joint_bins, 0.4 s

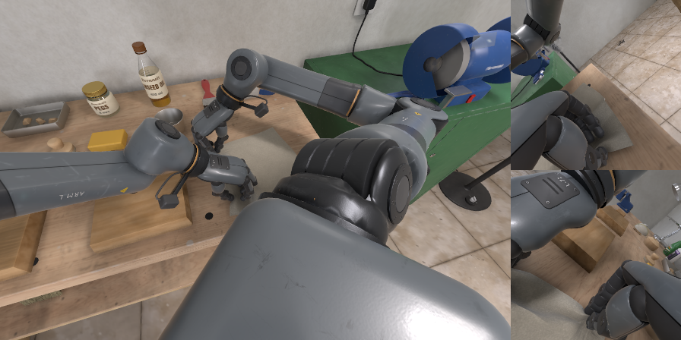R joints -35 65 31 118 -78 70 128, 363 -343 34, 1 2 -100, 62 78 2, 0, tips 14 39 123, 24 50 125, 6 52 126, -13 48 121. L joints 122 5 -116 92 11 34 76, 247 -262 16, -5 -4 -100, 75 66 -6, 14, tips 17 -34 121, 25 -63 123, 6 -66 123, -14 -62 121. Torso joints 600. Camera 85 -64 465, 28 -52 -81, -88 -48 0

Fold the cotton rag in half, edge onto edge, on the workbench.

128 128 128 128 128 128 128 0 128 128 128 128 128 128 128 128 128 128 128 128 127 128 129 127 124 128 131 21 128 127 128 128 130 128 128 129 128 128 130 128 128
